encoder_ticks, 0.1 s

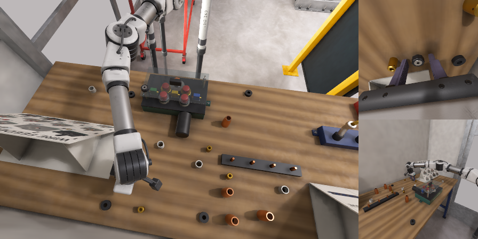R joints 18 97 -106 44 -92 92 -65, 934 -34 21, 1 -33 -94, 100 0 1, 46. Torso joints 589. Base. Camera 988 156 609, -44 -7 -90, -16 99 0
2251,3146,844,2550,1005,3090,1312,46,589,0,0,2048

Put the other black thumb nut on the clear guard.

2252,3146,843,2550,1004,3089,1312,14,589,0,0,2048
